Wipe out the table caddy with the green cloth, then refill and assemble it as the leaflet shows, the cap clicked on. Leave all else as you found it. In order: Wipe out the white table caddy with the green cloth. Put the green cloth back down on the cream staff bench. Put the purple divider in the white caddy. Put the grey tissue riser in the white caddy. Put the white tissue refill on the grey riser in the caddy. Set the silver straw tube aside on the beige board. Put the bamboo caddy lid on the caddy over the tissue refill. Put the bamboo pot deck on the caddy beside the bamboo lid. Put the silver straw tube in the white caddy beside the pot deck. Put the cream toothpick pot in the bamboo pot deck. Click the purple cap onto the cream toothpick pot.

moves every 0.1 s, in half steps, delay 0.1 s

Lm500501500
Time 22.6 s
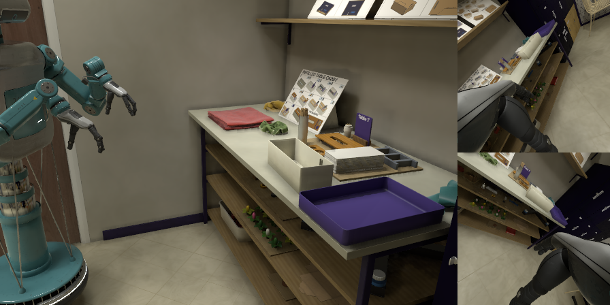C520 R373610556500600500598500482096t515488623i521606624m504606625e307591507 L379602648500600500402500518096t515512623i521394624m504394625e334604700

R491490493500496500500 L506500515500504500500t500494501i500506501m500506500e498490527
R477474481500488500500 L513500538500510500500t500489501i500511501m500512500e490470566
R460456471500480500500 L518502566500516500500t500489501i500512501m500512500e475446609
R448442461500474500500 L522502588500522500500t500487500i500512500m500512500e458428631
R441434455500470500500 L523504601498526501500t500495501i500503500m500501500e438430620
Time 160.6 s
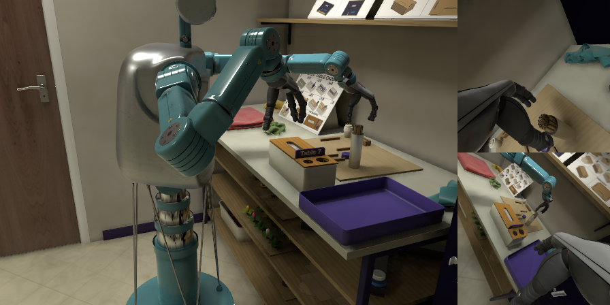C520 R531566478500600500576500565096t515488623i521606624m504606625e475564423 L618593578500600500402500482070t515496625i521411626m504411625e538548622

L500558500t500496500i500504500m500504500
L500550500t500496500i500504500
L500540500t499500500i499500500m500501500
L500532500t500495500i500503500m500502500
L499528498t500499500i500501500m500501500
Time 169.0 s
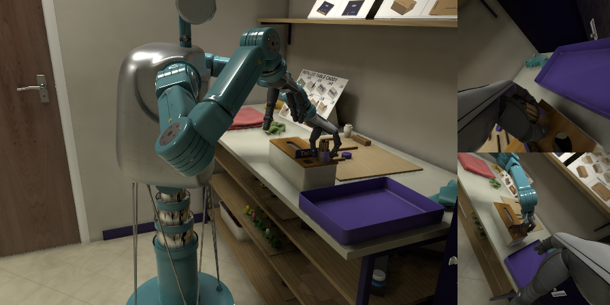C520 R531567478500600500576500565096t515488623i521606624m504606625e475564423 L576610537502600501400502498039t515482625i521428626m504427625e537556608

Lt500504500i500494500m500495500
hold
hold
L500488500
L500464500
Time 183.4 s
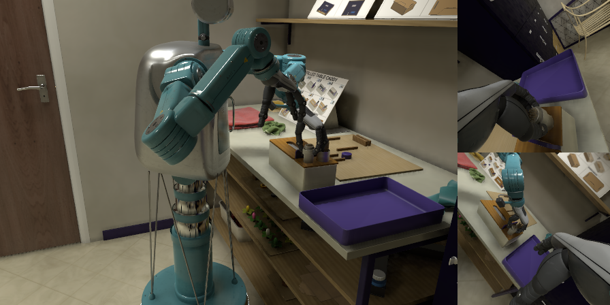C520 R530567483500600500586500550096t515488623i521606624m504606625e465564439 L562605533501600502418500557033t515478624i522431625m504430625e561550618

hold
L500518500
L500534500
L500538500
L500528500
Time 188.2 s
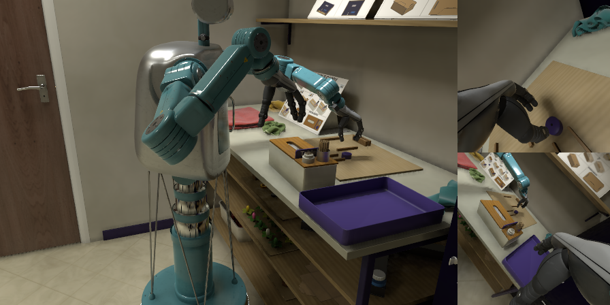C520 R530566483500600500586500550096t515488623i521606624m504606625e465564439 L619618604500600500401500483046t515483624i521423625m504423625e556556661

L499540498
L499552498t500504500
L500552500
L500546500m500499500
L500536500
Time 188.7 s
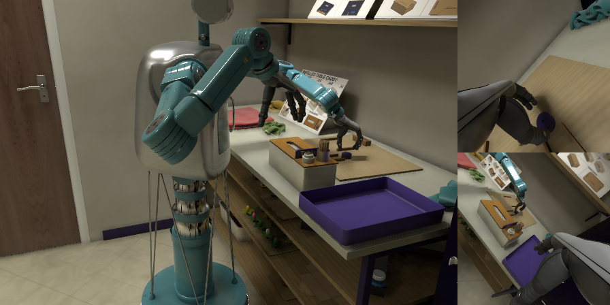C520 R530567483500600500586500550096t515488623i521606624m504606625e465564439 L618629603500600500402500482053t515487624i521419625m504419625e555561659

L500530500
L500526500
L500518500
hold
hold
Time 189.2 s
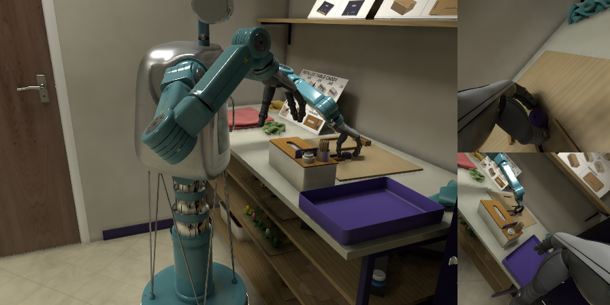C520 R530567483500600500586500550096t515488623i521606624m504606625e465564439 L619636603500600500402500482054t515488624i521419625m504419625e555565658

hold
Lt500495500i500505500m500505500
hold
Lt500495500i500505500m500505500
Lt500496500i500505500m500505500
Lt500496500i500505500m500505500
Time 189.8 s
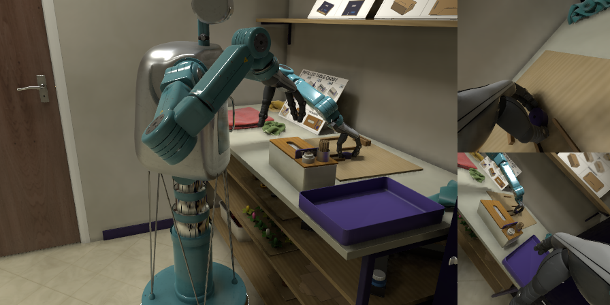C520 R530567483500600500586500550096t515488623i521606624m504606625e465564439 L618636603500600500402500482044t515483624i521424625m504424625e555565658

Lt500496500i500505500m500505500
Lt500496500i500505500m500505500
Lt500496500i500505500m500505500
Lt500499500i500501500m500499500
Lt501486497i500508498m500503499
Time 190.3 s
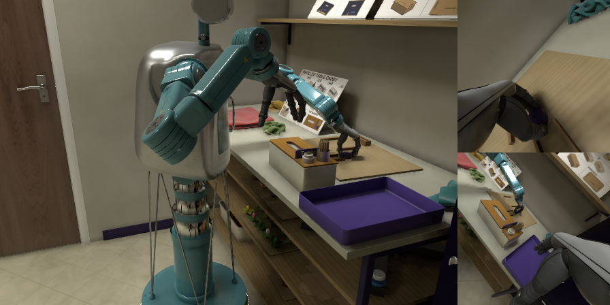C520 R530567483500600500586500550096t515488623i521606624m504606625e465564439 L618636603500600500402500482035t515480625i521430626m504430625e555565658

Lt502472492i499516495m500507497
Lt503469490i499519494m500510497
Lt502476493i499515495m500509497
Lt502476493i500517495m501511497
L500486500e503486501
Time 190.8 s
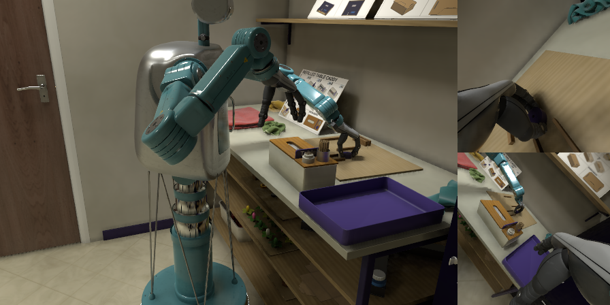C520 R530567483500600500586500550096t515488623i521606624m504606625e465564439 L618636603500600500402500482031t515476624i521431625m503429625e555565658

L500460500m501510497e505474507
L494430491500502500500e504464511
L483410479500504500500e506456509
L469408461500512500500t502474492m500511496
L454420443501524502500t503470490i498519494m501512496
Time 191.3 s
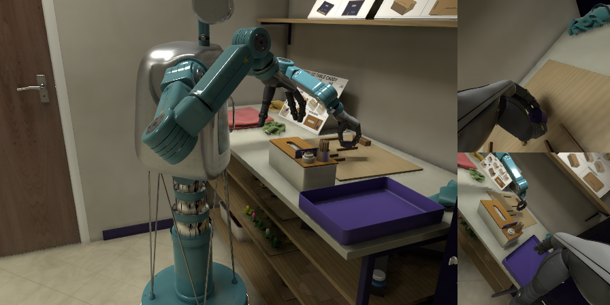C520 R530566483500600500586500550096t515488623i521606624m504606625e465564439 L616620600501600500401501484031t515477624i522432625m504430625e556558660

L444436430501530502500t503467488i498521493m501513495
L436448422501532502500t504465487i498522492m501514495
L432456417500532500500
L432458417500532500500t503472491i498517495m501511496e513476467
L434456416501532502500t502476493i498515496m501510497e513472462
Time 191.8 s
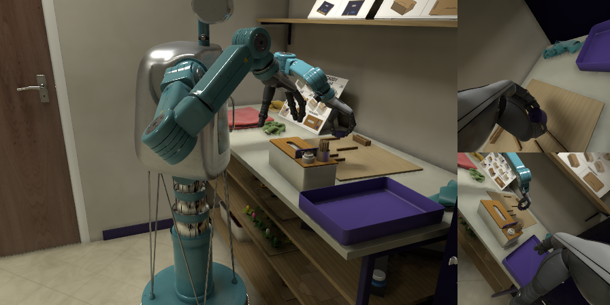C520 R530567483500600500586500550096t515488623i521606624m504606625e465564439 L601605581501600500401501511030t515476624i522433625m504430625e558552656

L435456418501532502500e513474456
L434456416499532503500e512478454
L434456416498532501500e510478451
L432458417500532500500e509478447
L432456417500532500500e507476441
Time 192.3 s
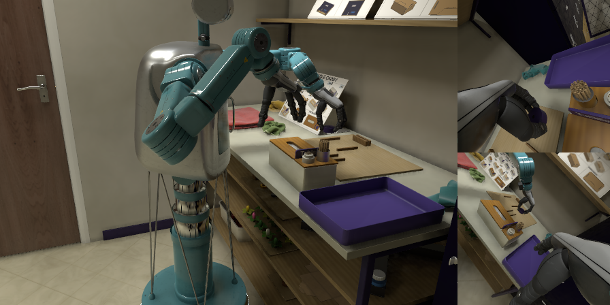C520 R530567483500600500586501550096t515488623i521606624m504606625e465564439 L584594560500600500408500539031t515477624i521432625m504430625e561545645

L432456417500532500500e503476438
L435456418498532501500e500476435
L438472421499532503500e498486436
L444500430501530502500e497498445
L458524448500522500500e497514456
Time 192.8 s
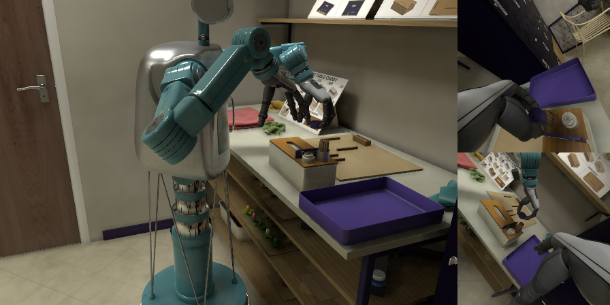C520 R530567483500600500586501550096t515488623i521606624m504606625e465564439 L567585538500600500423499564031t515477624i521432625m504430625e562539628

L476542473e499526477
L492540490e501524493
L499524498
L500508500
L500502500
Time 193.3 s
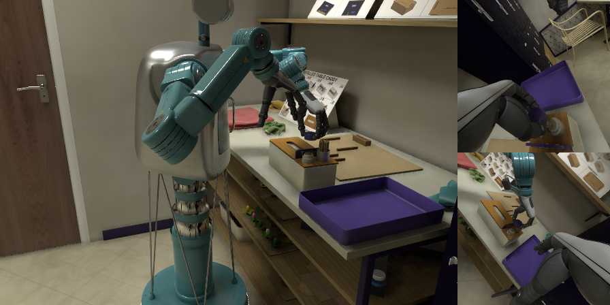C520 R530567483500600500586500550096t515488623i521606624m504606625e465564439 L562592533500600500428500569031t515477624i521432625m504430625e562544622

hold
hold
L500518500497500499500
L498536501495502498500
L498546501
L500546500
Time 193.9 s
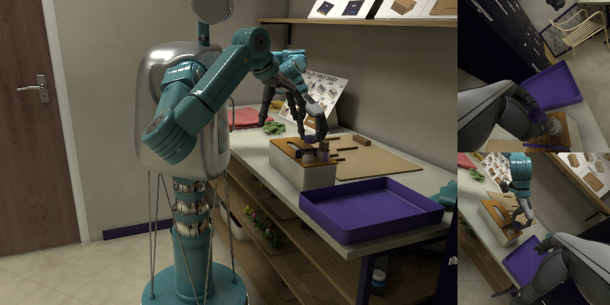C520 R530567483500600500586500550096t515488623i521606624m504606625e465564439 L562596533501600499428501569031t515477624i521432625m504430625e562546623

L500540500
L498530501
L500522500
L500520500
L500512500
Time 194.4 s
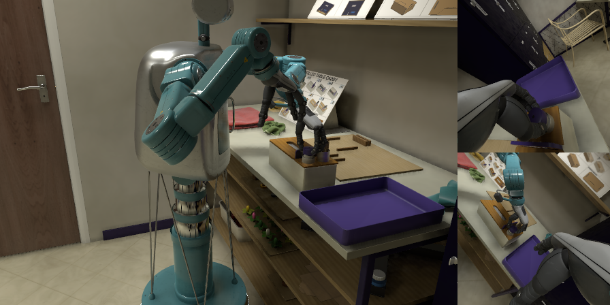C520 R530567483500600500586500550096t515488623i521606624m504606625e465564439 L562605533501600498428502570031t515477624i521432625m504430625e562552623

L500506500
hold
hold
hold
L500504500
L500508500
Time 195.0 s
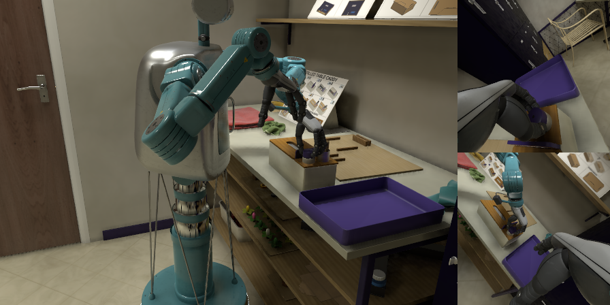C520 R530567483500600500586500550096t515488623i521606624m504606625e465564439 L562607533501600498428502570031t515477624i521432625m504430625e562553623

L500512500
L500516500t503472491i499518494m501512496
L500520500t504469489i499520493m501513495e499504498
L500522500t504465487i499522492m501514495
L501520502i499520493
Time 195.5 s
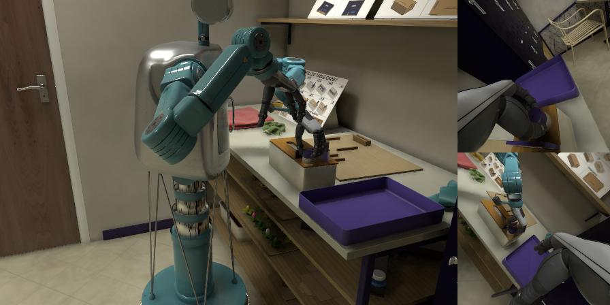C520 R530566483500600500586500550096t515488623i521606624m504606625e465564439 L562608533502600497428503570030t516477624i521433625m504430625e561554623

hold
hold
L501510502
L501502502
L501496502
L499490503
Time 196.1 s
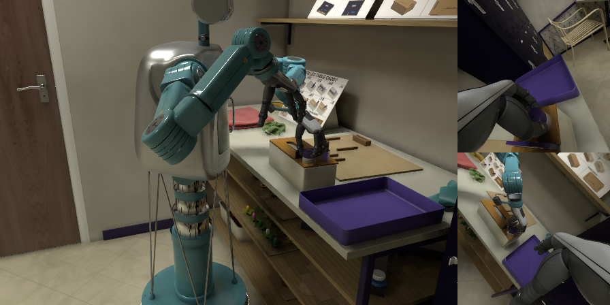C520 R530567483500600500586500550096t515488623i521606624m504606625e465564439 L562608533501600498428502570029t517476624i522434625m504431624e562554623

L498490501t501468489i498518494m501512496
L500494500t500476493i498513496m501510497
hold
hold
L500496500
L502492499
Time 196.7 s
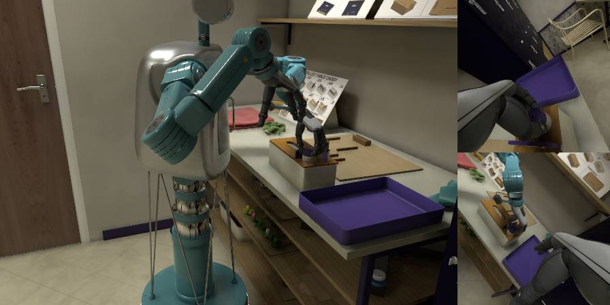C520 R530566483500600500586500550096t515488623i521606624m504606625e465564439 L562606533501600498428502570030t516477624i521433625m504430625e562553623

hold
hold
hold
L500504500
L500510500
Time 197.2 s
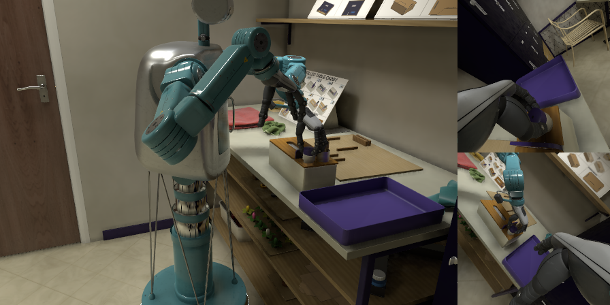C520 R530566483500600500586500550096t515488623i521606624m504606625e465564439 L562605533501600498428502570030t516477624i521433625m504430625e562552623

L500514500
L500514500
hold
L501504502
Lt500472491i499515495m501511496
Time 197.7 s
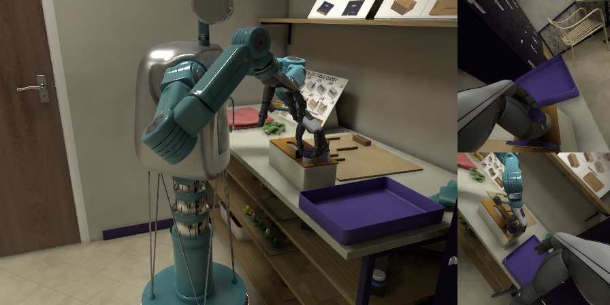C520 R530566483500600500586500550096t515488623i521606624m504606625e465564439 L562608533501600498428502570030t516477624i521433625m504430625e561554623

Lt500473492i499514496
Lt500470490i499516495m500512496
Lt501476493i499513496m500510497
Lt501492498i500504499m500503499
Lt501501500i500499500m501500500
